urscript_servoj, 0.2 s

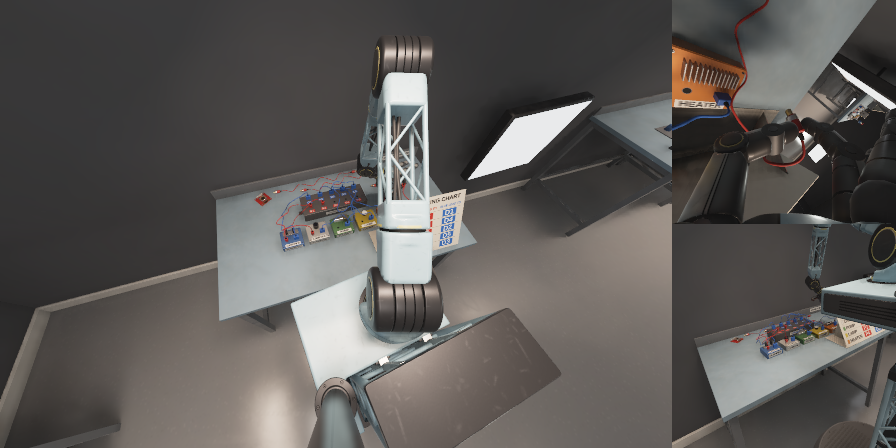R joints 24 54 2 110 94 -46 -55, 571 -418 1027, -14 -70 -70, 42 -69 60, 4, tips 0 6 161, 30 126 155, 0 33 181, -30 125 156. Torso joints 754. Camera 3 176 1891, 49 -21 -85, -39 -92 0
servoj([0.4127, 0.9410, 0.0299, 1.9254, 1.6492, -0.8010, -0.9672])
rq_move(248)
set_thumb([0.000, 0.006, 0.161])
set_index([0.030, 0.126, 0.155])
set_middle([0.000, 0.033, 0.181])
set_ring([-0.030, 0.125, 0.156])
set_torso([0.754])

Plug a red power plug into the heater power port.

servoj([0.3918, 0.9461, 0.0386, 1.9677, 1.6429, -0.8102, -0.9988])
rq_move(255)
set_thumb([0.000, 0.009, 0.159])
set_middle([0.000, 0.023, 0.178])
set_ring([-0.030, 0.128, 0.154])
